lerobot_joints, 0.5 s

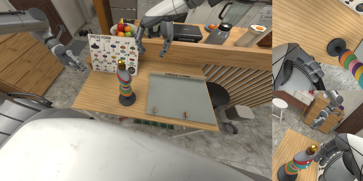R joints 135 55 -96 133 122 -31 13, 400 57 456, -1 -3 -100, 11 99 -3, 51, tips 13 17 134, 25 84 135, 7 84 136, -11 41 64. L joints 3 104 -13 107 148 -83 74, 379 419 301, -34 -93 -10, -7 -8 99, 27, tips 14 -24 135, 25 -68 137, 7 -66 137, -11 -43 72. Torso joints 813. Base. Camera 119 23 656, 49 16 -86, 31 -95 0
{"right_j1.pos": 134.6, "right_j2.pos": 54.8, "right_j3.pos": -95.9, "right_j4.pos": 133.0, "right_j5.pos": 122.0, "right_j6.pos": -31.3, "right_j7.pos": 13.3, "right_grip.pos": 49, "right_thumb_x.pos": 13.0, "right_thumb_y.pos": 17.0, "right_thumb_z.pos": 134.2, "right_index_x.pos": 24.7, "right_index_y.pos": 84.2, "right_index_z.pos": 135.5, "right_middle_x.pos": 6.5, "right_middle_y.pos": 84.2, "right_middle_z.pos": 135.6, "right_ring_x.pos": -10.6, "right_ring_y.pos": 40.7, "right_ring_z.pos": 63.6, "left_j1.pos": 2.5, "left_j2.pos": 104.1, "left_j3.pos": -12.7, "left_j4.pos": 107.1, "left_j5.pos": 148.3, "left_j6.pos": -83.1, "left_j7.pos": 74.3, "left_grip.pos": 26, "left_thumb_x.pos": 14.1, "left_thumb_y.pos": -23.8, "left_thumb_z.pos": 134.7, "left_index_x.pos": 24.9, "left_index_y.pos": -67.6, "left_index_z.pos": 136.6, "left_middle_x.pos": 6.5, "left_middle_y.pos": -66.1, "left_middle_z.pos": 136.7, "left_ring_x.pos": -10.7, "left_ring_y.pos": -43.4, "left_ring_z.pos": 71.6, "t1.pos": 812.8, "forward.pos": 0.0, "left.pos": 0.0, "turn_left.pos": 0.0}

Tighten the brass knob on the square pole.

{"right_j1.pos": 132.7, "right_j2.pos": 59.3, "right_j3.pos": -94.2, "right_j4.pos": 134.3, "right_j5.pos": 124.0, "right_j6.pos": -34.9, "right_j7.pos": 10.1, "right_grip.pos": 50, "right_thumb_x.pos": 13.3, "right_thumb_y.pos": 16.5, "right_thumb_z.pos": 134.1, "right_index_x.pos": 24.7, "right_index_y.pos": 84.2, "right_index_z.pos": 135.5, "right_middle_x.pos": 6.1, "right_middle_y.pos": 84.8, "right_middle_z.pos": 135.1, "right_ring_x.pos": -10.6, "right_ring_y.pos": 40.6, "right_ring_z.pos": 63.6, "left_j1.pos": 0.6, "left_j2.pos": 106.0, "left_j3.pos": -13.2, "left_j4.pos": 105.2, "left_j5.pos": 149.7, "left_j6.pos": -84.0, "left_j7.pos": 70.6, "left_grip.pos": 26, "left_thumb_x.pos": 13.8, "left_thumb_y.pos": -24.0, "left_thumb_z.pos": 134.7, "left_index_x.pos": 24.9, "left_index_y.pos": -67.1, "left_index_z.pos": 136.6, "left_middle_x.pos": 6.5, "left_middle_y.pos": -65.9, "left_middle_z.pos": 136.6, "left_ring_x.pos": -11.2, "left_ring_y.pos": -43.4, "left_ring_z.pos": 71.5, "t1.pos": 812.8, "forward.pos": 0.1, "left.pos": -0.1, "turn_left.pos": 0.0}
